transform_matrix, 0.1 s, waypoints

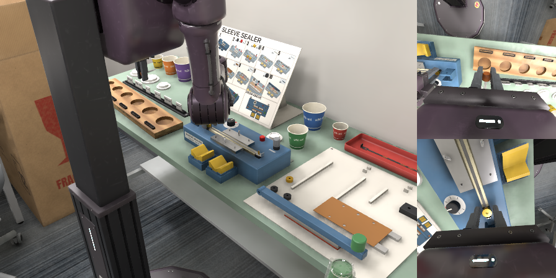R 337 69 80, -1 -1 -100, -96 28 0, 29. L 248 295 218, 0 0 -100, 5 100 0, 17. Base. Camera -479 -870 779, 56 65 -52, 73 -68 -6
right matrix: -0.275 -0.961 -0.007 0.337 -0.961 0.275 -0.014 0.069 0.015 0.003 -1.000 0.080; gripper: 0.029
left matrix: -0.999 0.054 -0.004 0.248 0.054 0.999 -0.004 0.295 0.003 -0.005 -1.000 0.218; gripper: 0.017
base: 0.000 0.000 0.000

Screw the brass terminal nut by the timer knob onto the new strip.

right matrix: -0.284 -0.959 -0.001 0.337 -0.959 0.284 -0.010 0.069 0.010 -0.002 -1.000 0.085
left matrix: -0.999 0.044 0.002 0.248 0.044 0.999 0.000 0.295 -0.002 0.000 -1.000 0.218; gripper: 0.000
